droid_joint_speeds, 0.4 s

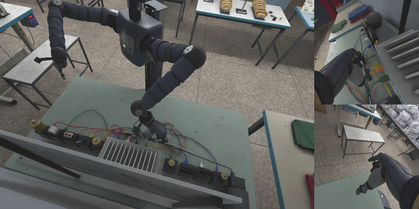R joints 110 22 -117 94 -91 103 -15, 544 -179 142, 16 -1 -99, -10 -99 0, 72, tips 15 -13 123, 15 105 124, 6 44 74, -10 40 66, -21 39 59. L joints -15 122 -13 111 -100 79 -20, 372 585 125, 20 15 -97, 60 -80 0, 6, tips 18 -31 106, 18 -62 108, 6 -43 74, -10 -41 66, -21 -40 59. Torso joints 650. Base. Camera 583 766 862, -41 -40 -82, -75 66 5

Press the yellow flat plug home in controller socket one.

[0.00, 0.00, 0.00, 0.00, 0.00, 0.00, 0.00, 0.26, 0.000, 0.000, 0.000, 0.000, 0.000, 0.000, 0.000, 0.000, 0.000, 0.000, 0.000, 0.000, 0.000, 0.000, 0.000, -0.11, -0.03, 0.07, -0.07, -0.02, -0.02, -0.01, 0.93, 0.000, 0.000, 0.000, 0.000, 0.000, 0.000, 0.000, 0.000, 0.000, 0.000, 0.000, 0.000, 0.000, 0.000, 0.000, 0.000, 0.000, 0.000, 0.000]
